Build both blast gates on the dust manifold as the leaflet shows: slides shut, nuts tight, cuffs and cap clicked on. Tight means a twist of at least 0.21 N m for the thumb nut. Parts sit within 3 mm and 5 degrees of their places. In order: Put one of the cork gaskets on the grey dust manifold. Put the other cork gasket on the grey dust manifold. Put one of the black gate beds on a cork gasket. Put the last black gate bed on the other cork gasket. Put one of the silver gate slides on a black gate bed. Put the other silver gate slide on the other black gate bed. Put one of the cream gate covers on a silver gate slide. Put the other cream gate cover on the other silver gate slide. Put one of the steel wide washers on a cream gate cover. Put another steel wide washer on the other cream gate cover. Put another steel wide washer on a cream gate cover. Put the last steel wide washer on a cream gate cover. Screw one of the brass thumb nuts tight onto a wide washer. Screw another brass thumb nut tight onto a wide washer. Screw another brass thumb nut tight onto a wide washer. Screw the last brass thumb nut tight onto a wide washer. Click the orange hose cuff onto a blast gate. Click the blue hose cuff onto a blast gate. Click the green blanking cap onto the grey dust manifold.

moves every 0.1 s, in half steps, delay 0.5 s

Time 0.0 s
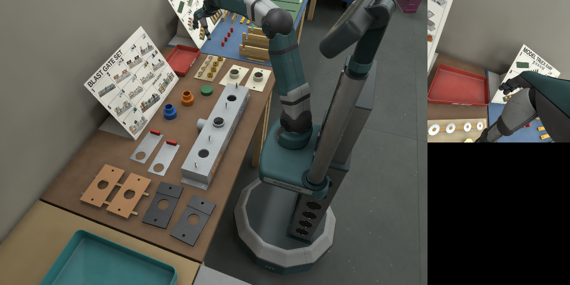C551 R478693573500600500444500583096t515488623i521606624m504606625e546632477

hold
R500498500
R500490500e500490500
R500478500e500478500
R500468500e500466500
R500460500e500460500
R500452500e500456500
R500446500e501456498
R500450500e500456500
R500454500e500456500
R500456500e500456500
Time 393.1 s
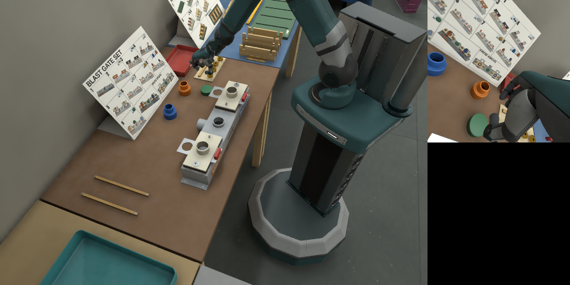C551 R479709526501600500421501561020t517522607i517571607m506544574e546588478

R508558619502514501500
R506586580502510501500
R505600544
R503584515
R501560506
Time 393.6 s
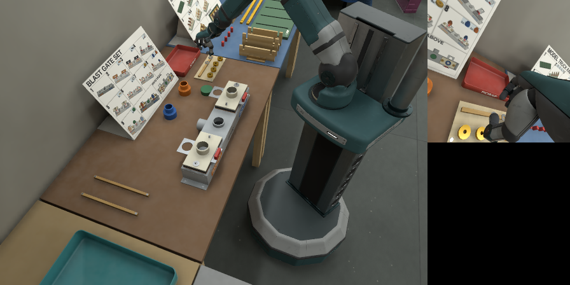C551 R481710562499600501434499575020t517522607i517572607m506544574e546601494

R500532503
hold
hold
hold
R501518498
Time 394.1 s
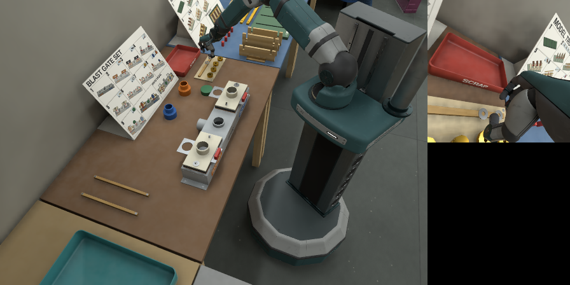C551 R482730577499600501439498579020t517522607i517572607m506544574e542619504

R501534498
R501540498
R500534500
R500520500
R500508500
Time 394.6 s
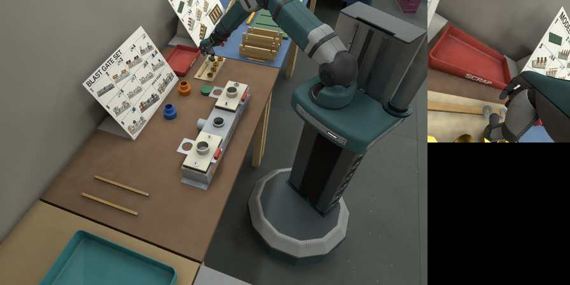C551 R482733577499600502439498579020t517522607i517572607m506544574e542621505

hold
hold
Rt500505500i500495500
hold
Ri500495500
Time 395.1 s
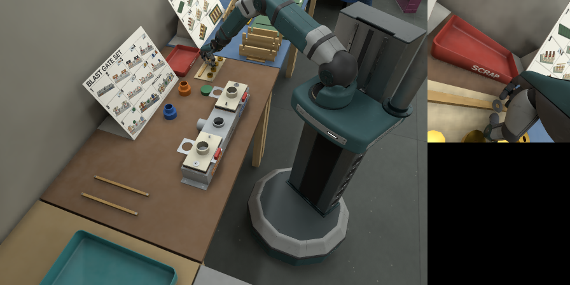C551 R482741577499600502439498579020t517522606i517572607m506544574e541626506

Ri500495500
Rt500501500i500495500
Rt501502500i501495500
Rt501503500i501495500
Rt500499500i500499500
Rt500501499i500498498m500500499
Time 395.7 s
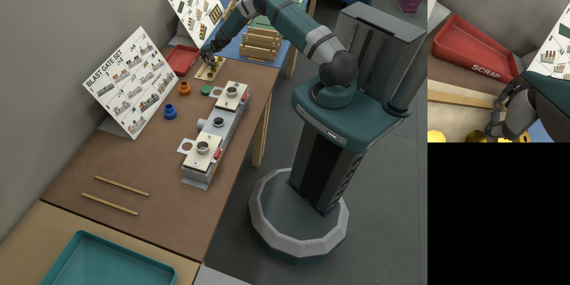C551 R482741577499600502439498579013t517527607i517566608m506543574e541626506

Rt500503498i501496497m500500497
hold
Rt500504499i501494498m500500497
R501498498m500500497
Rt500501500i500496499m500500497
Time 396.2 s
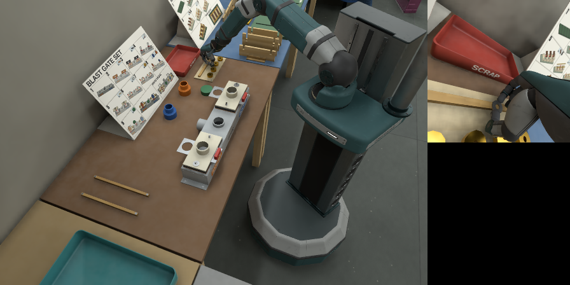C551 R482741577499600502439498579010t517528607i518563608m506543574e541626506

R503498500m500500497
hold
Rt500501499i501495498m500501498
hold
Rt500502499m500500497
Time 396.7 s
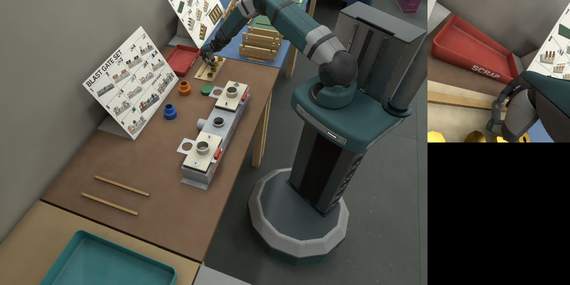C551 R482741577499600502439498579007t517531606i518562608m506544569e541626506

R501496498
R501480498m500501498
R501464496
R498458477500498500500t500500499i500496498
R491464451498494499500t500499500i500497499m500499502
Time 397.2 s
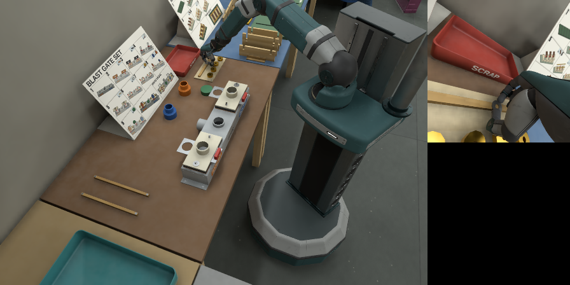C551 R482741577499600502439498579007t518531606i518562608m506544565e541626506

R484472422498490499500m500499503
R482478397497486497500i500498499m500499503
R481480382497484497500t500501499
R480482374495482496500
R481482370495480496500t500502499i500497498
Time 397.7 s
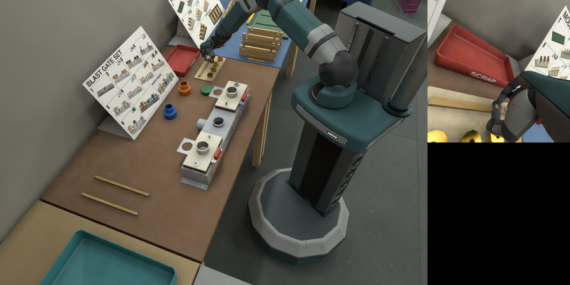C551 R481733572499600502437498578008t518530606i518561608m506545564e541618503

R481484370495478496500i501497498m500500499
R485484368495478496500
R491484367497478497500
R496484367497478497500
R501484365497478495500
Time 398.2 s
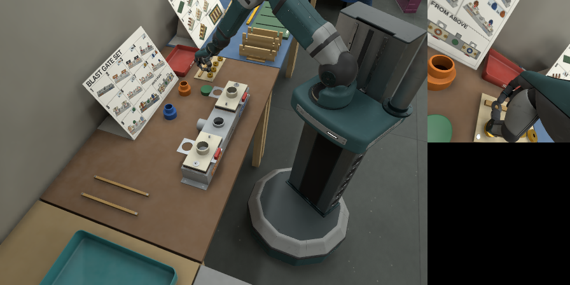C551 R477728545501600500428501569007t517530606i518561608m506544567e539607493

R506486365497476495500
R509486364498476496500
R513486365498474496500
R516486365498474496500
R519486365498472496500
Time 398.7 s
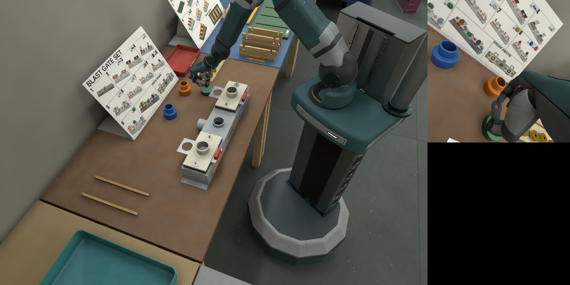C551 R476724508504600498415505552007t518530607i518561608m506544566e537593474

R520486363498472496500
R522486365498470496500
R522488367498468496500
R521492375498470496500
R517496389498474496500
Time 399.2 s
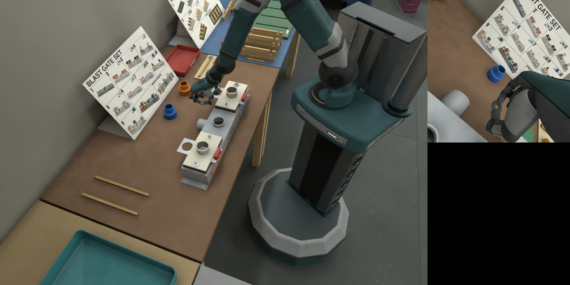C551 R479720478507600499406508532007t518530607i518561607m506544566e539587462

R512506417500480497500
R506512445498486499500
R502510470
hold
Rt500500499i500499500
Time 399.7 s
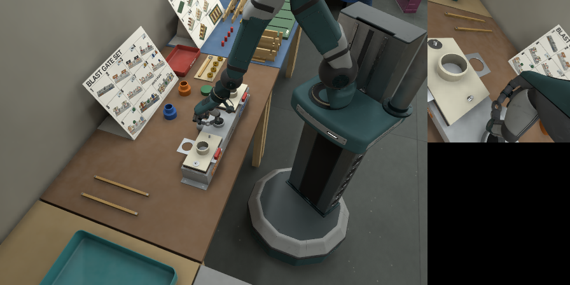C551 R486717444511599501401511504007t518530607i518561607m506544566e543581444

Rm500500501
Rm500500502
hold
R500500500501498498500
R497502500503496497500
